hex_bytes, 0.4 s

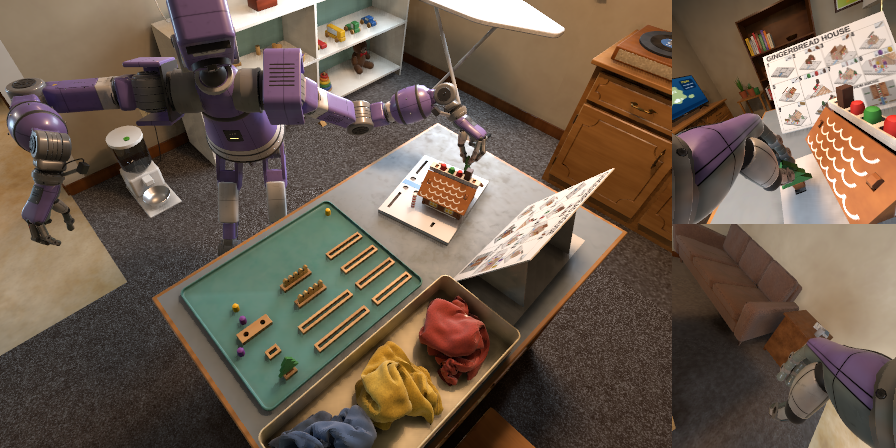R -694 814 675, 0 100 0, -41 0 -91, 34, tips 15 22 125, 24 71 126, 6 71 125, -10 40 66. L 426 898 1049, 2 94 -34, -84 20 50, 3, tips 15 -36 124, 24 -53 126, 6 -55 125, -10 -43 56. Base. Camera 1816, 0 76 65, 100 1 0

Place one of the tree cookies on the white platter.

800800800800800800A608008008008008008008008008008008008007EB82683786F8057B1FFF800800800800800800800800800800800800800800800
